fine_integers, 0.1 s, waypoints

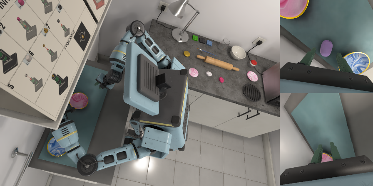R 467 -59 99, 43 0 -90, -90 13 -43, 26. L 585 251 71, 0 0 -100, -57 82 0, 68. Camera 313 527 1250, -10 -48 -87, -94 -25 24
46658,-5896,9908,-18382,20871,-4203,2619,58524,25053,7063,9283,-29955,55,6773

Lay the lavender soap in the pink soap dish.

46501,-8546,10583,-18127,22218,-3833,2619,58530,25083,7104,9284,-29955,52,6773
